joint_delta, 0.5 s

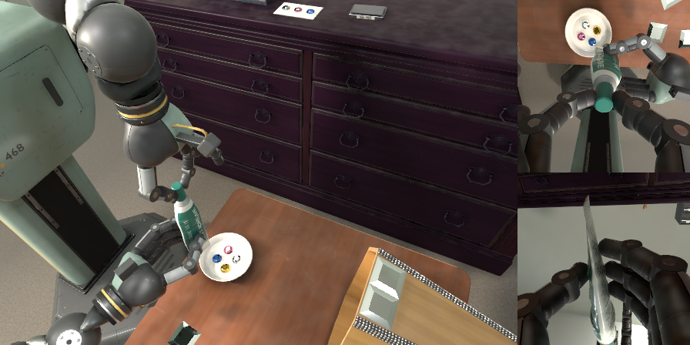R joints 66 63 -104 124 15 17 -30, 448 -7 163, 24 97 1, -97 24 -1, 11, tips 0 -21 144, 23 5 145, 0 7 146, -23 9 147. L joints 150 6 -124 104 -48 51 -82, 456 1 294, 1 0 -100, -2 -100 0, 11, tips 0 15 144, 23 -78 145, 0 -13 146, -23 -78 145. Torso joints 497. Camera 757 -224 698, -37 56 -75, 88 47 -8

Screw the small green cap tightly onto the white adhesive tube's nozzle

R500500500500501501500489t500510497i500495498m500495498r500493497 L505490488496515506025489t500476488i500500500m500537477r500500500
